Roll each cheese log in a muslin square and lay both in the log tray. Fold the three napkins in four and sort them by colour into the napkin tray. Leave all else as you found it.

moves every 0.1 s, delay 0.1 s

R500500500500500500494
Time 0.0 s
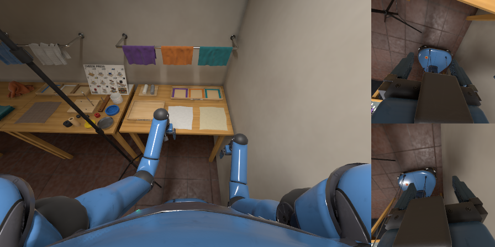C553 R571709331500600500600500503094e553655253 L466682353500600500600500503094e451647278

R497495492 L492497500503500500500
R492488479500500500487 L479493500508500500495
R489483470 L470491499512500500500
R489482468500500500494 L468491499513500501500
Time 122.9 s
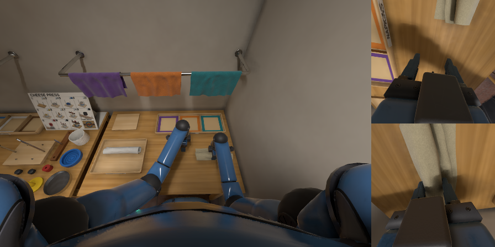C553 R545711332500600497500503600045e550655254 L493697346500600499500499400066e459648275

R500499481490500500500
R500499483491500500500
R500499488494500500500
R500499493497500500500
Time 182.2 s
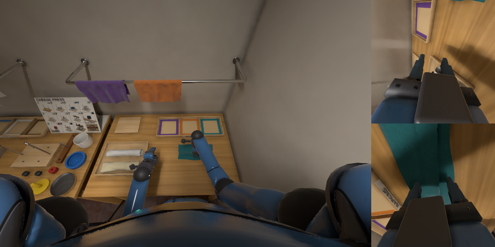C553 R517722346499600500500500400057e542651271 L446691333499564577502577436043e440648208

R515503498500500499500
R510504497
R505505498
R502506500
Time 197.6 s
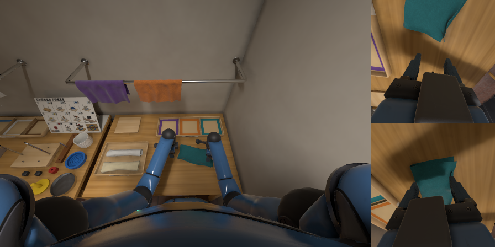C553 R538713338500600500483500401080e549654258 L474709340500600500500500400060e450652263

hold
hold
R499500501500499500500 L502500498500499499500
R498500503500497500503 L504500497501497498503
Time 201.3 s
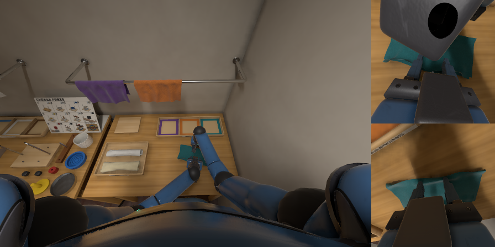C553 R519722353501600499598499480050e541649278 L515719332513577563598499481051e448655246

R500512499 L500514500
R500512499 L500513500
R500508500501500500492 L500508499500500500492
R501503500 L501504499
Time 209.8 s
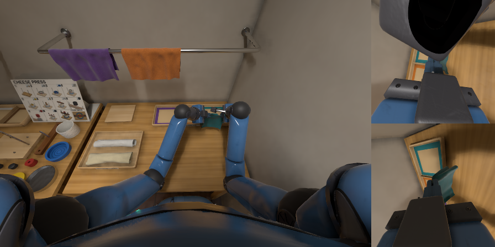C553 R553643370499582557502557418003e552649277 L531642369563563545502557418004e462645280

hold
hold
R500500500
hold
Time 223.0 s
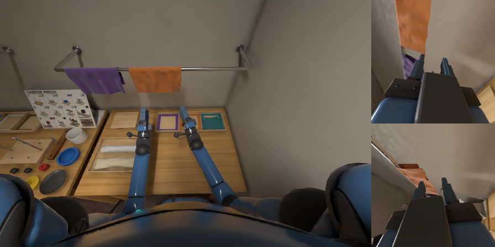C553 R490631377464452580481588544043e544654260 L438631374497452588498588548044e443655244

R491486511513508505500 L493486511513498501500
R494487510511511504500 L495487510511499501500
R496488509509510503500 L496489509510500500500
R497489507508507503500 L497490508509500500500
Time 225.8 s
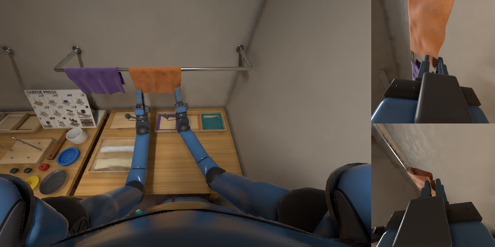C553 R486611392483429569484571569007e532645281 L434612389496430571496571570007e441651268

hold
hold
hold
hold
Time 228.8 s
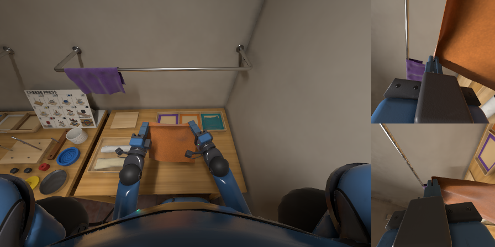C553 R505622339456499590500600501002e563651221 L451622338508499600499600501002e440647204

R517522487491506496500 L518521487491505501500
R517522489492507497500 L517521489491503501500
R514518492493508498500 L514519491492502501500
R511514494495507498500 L510515494494501500500
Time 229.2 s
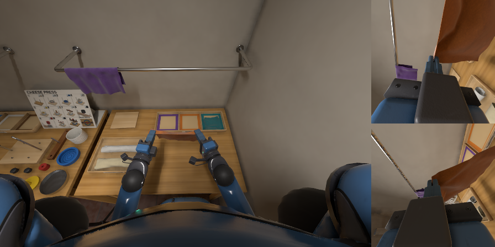C553 R512631334464512593505599489002e568647212 L459631333514513598498599487002e434644200

R508510497497505499500 L507510497497500500500
R505506499498504499500 L505506498498500501500
R502503499 L502503499
hold
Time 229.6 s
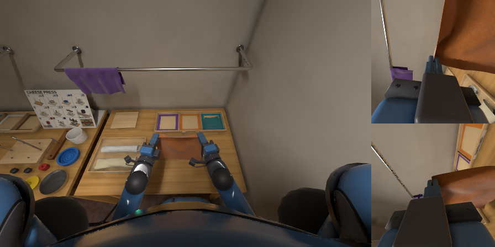C553 R515635332472517594505599484002e572646211 L461635331514518597497598483002e429643200

hold
hold
hold
hold
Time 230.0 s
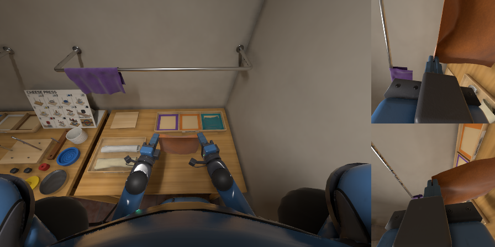C553 R515635332472517594505599484002e572646211 L461635331514518597497598483002e429643200

hold
hold
hold
hold
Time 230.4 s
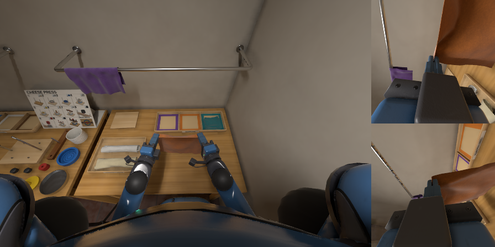C553 R515635332472517594505599484002e572646211 L461635331514518597497598483002e430643200

hold
hold
hold
hold
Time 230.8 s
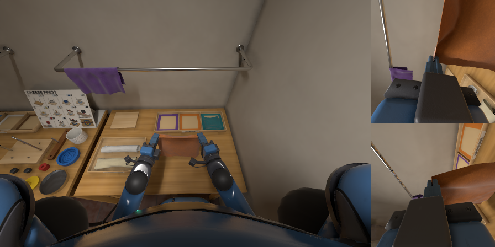C553 R515635332472517594505599484002e572646211 L461635331514518597497598483002e430643200

hold
hold
hold
hold
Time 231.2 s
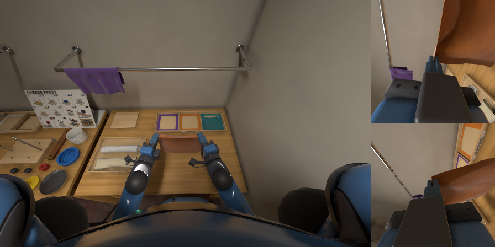C553 R515635332472517594505599484002e572646211 L461635331514518597497598483002e430643200

hold
hold
hold
hold
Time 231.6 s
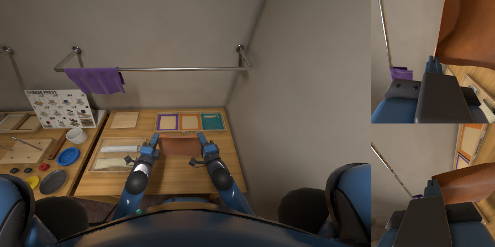C553 R515635332472517594505599484002e572646211 L461635331514518597497598483002e430643200

hold
hold
hold
hold
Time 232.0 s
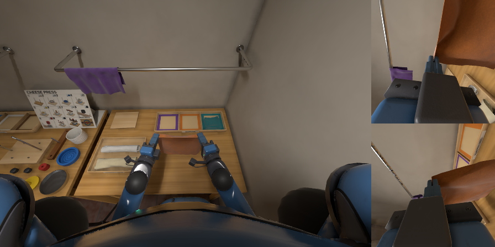C553 R515635332472517594505599484002e572646211 L461635331514518597497598483002e430643200

hold
hold
hold
hold
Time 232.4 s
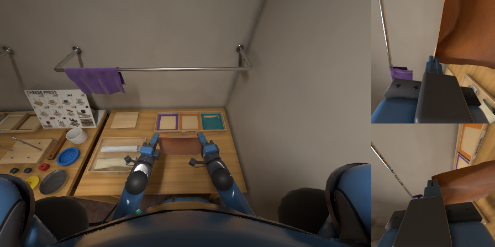C553 R515635332472517594505599484002e572646211 L461635331514518597497598483002e430643200

hold
hold
hold
hold
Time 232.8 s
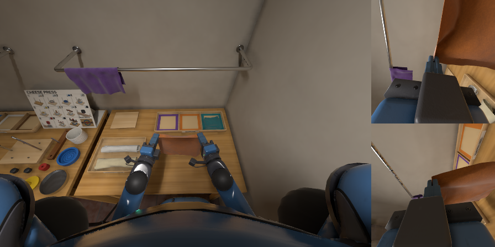C553 R515635332472517594505599484002e572646211 L461635331514518597497598483002e430643200

hold
hold
R500502500499500500500 L500502500
R500505500499501500500 L500506500499499500500
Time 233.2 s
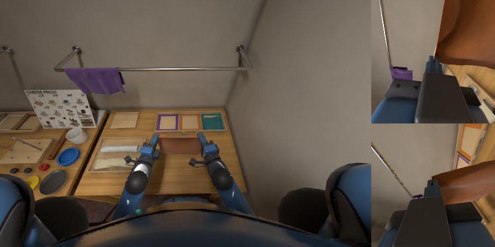C553 R515635332472517594505598483002e572646211 L461635331514518597497598483002e429643200

R500510501498502500500 L500511501498498500500
R500515502498503499500 L500515502498498500500
R500520504497505499500 L499519503496497500500
R500524506495507499500 L499522506495496500500
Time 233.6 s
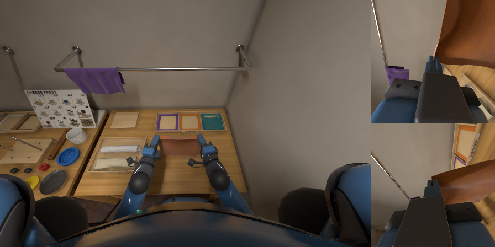C553 R515640333475520595506598481002e573646212 L461640332512520597497598480002e428643200

R500519513493508499500 L499519513494495501500
R501513520493509499500 L498514520493494501500
R501509524493509499500 L499509525493495500500
R500507525493507499500 L499508526493496500500
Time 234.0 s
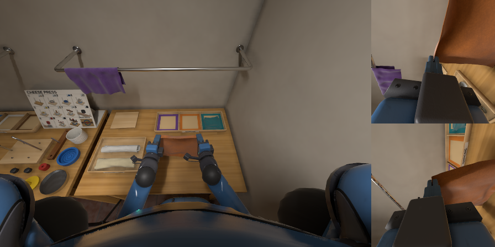C553 R516648341489530595504595470002e567651223 L461648340503530595499595470002e431649211

R500508525494506499500 L499509524493496500500
R501512523494505499500 L499512522494497500500
R501515521494504500500 L499515520494498500500
R500517519494503500500 L499518519494498500500
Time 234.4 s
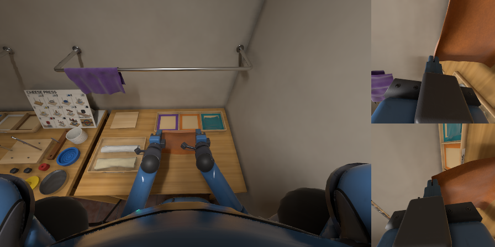C553 R516654351496539592502592461002e559654233 L460654350499539592500592461002e437653223

R499519518495502500500 L499519519495499500500
R499520518495501500500 L500520519495500500500
R500520518495500500500 L500520518495500500500
R500520518496500500500 L499520517496500500500
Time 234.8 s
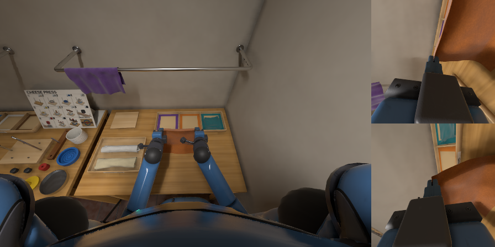C553 R515662360498546589501589454002e554655239 L460663358498546589500589454002e440654231

R500521517496500500500 L499520517496500500500
R499521516496500500500 L500520516496500500500
R499520515497500500500 L500520516497500500500
R500520514497500500500 L500520515497500500500
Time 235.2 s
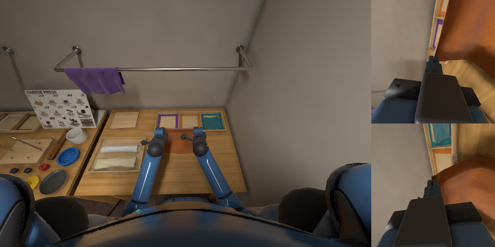C553 R515672367498550586501586450002e551655245 L460672366498551586500586449002e442655238

R500517512497500500500 L500518512497500500500
R500514509 L499514508
R499509506499500500500 L499509505499500500500
R500505503 L500504503
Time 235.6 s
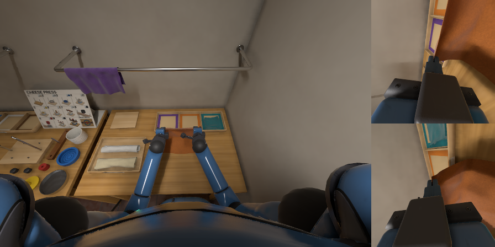C553 R515678371498553585501585447002e549655249 L460678370498553585500585447002e443655242

R500502501 L500501501
L500501500
hold
hold
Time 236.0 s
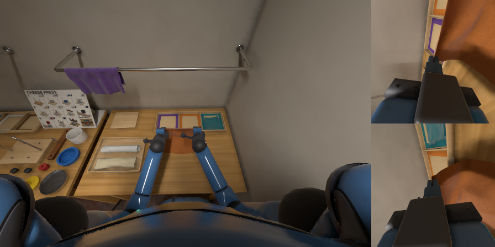C553 R515679372498553585501585447002e549655249 L460679370498553585500585447002e443655243

hold
R500501498499500500500 L500501498499500500500
R500503495 L501503495498500500500
R500506491497500500500 L501506491497500500500
R500508488496500500500 L500508488497500500500
R500511485495500500500 L500511485496500500500
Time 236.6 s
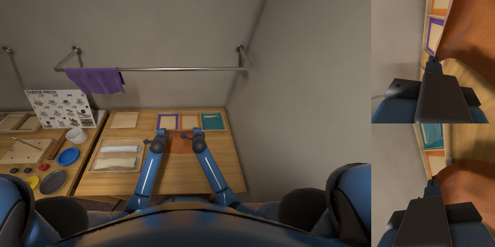C553 R515680369498555583501583445002e550655247 L460681368498556583500583444002e443655241

R501514483495500500500 L500513483495500500500
R501515482495500500500 L500514482495500499500
R501515482495500500500 L501514482495500499500
R500514482495500500500 L501515482494500500500
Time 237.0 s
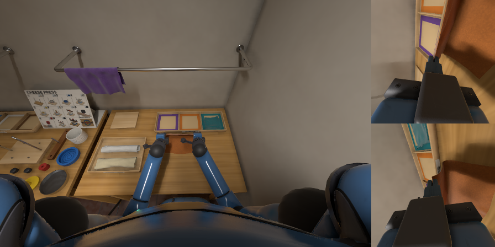C553 R515687362498561579501579439002e552655243 L460686360498562579501579438002e441655236

R500515482495500500500 L500515483494500500500
R500515482495501500500 L500516484495501500500
R500515482495501500500 L500516485496501500500
R500516483496501500500 L500515484497501500500
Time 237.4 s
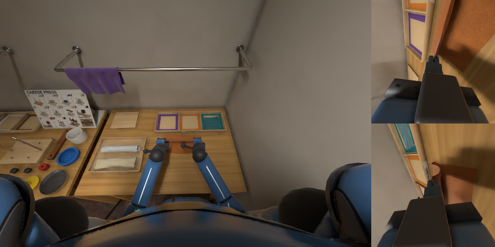C553 R515693354499567574500574433002e554655239 L460693353499567574500574433002e440654232

R501516484497501500500 L501515484497501500500
R501515484 L501515485
R501515484498500500500 L501516485498501500500
R501513486 L501514487
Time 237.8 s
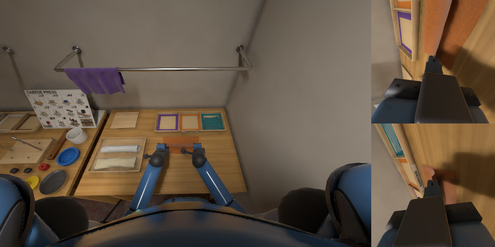C553 R516700347500570572500572430002e557654236 L460700346500570571500571430002e439654227

R501511488 L501511490499500500500
R501508492499500500500 L501507493499500500500
R501505496 L501504496
R500502498 L500502498
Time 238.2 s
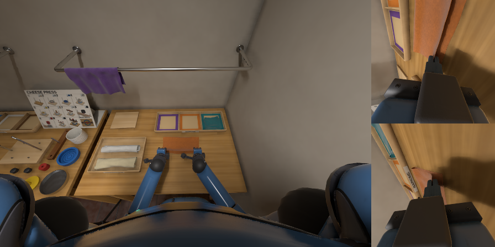C553 R516704342500571571500571429002e558654234 L461704342500571570499570429002e438653225

hold
hold
hold
R500500500500501500514 L500500500500500500515
R500500500500501500507 L500500500500500500507
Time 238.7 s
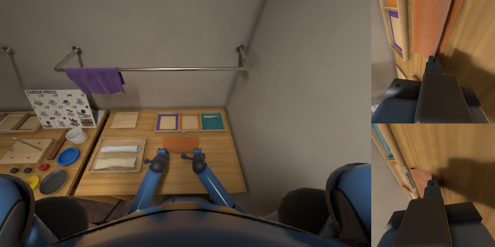C553 R516705342500571570500570429002e558654234 L461705342500571570499570429002e438653224

R500500500500500500500
hold
hold
hold
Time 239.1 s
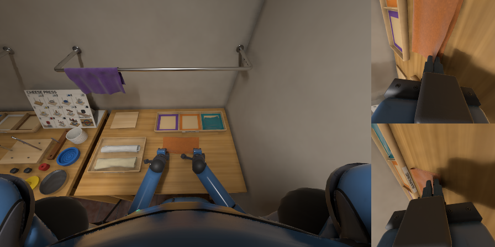C553 R516705342500571571499571429007e558654233 L461705342500571570499570429008e438653224

R500498501500500500508 L500498501500500500508
R500496504 L500496504
R500495503 L500495503
R501495499 L500495499
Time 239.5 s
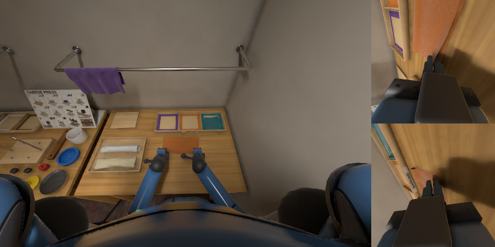C553 R516704343500571571499571429007e558654234 L461704343500571570499570429008e438653225

R501493494 L500493494
R500489489 L500489489
R499488489499497499503 L500487488500498498503
R497490494497492497500 L501489491500493494500
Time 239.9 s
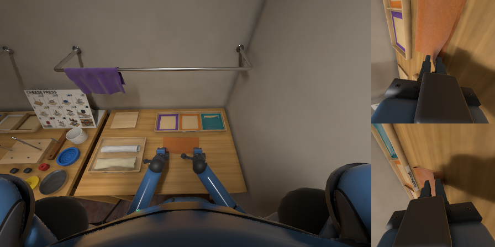C553 R516700340500571570500570429019e560654231 L461700340500571570500570429019e436652221

R495494501495488495500 L502493495499490491500
R493495506494485494500 L503495498499489490500
R492496509493485493505 L505495499499488490505
R491496512494485494500 L506496498499488489500
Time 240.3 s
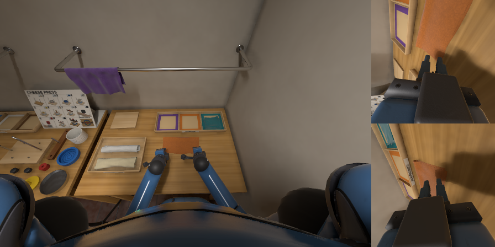C553 R514698340494576565516565426018e558654233 L461697338499572570517569429019e436652221

R489496513494485494503 L507496498499488489503
R488496514493485494500 L508496498498488489500
R488497516493485494500 L509495499499488489500
R488497517493485494500 L509496499499488490500
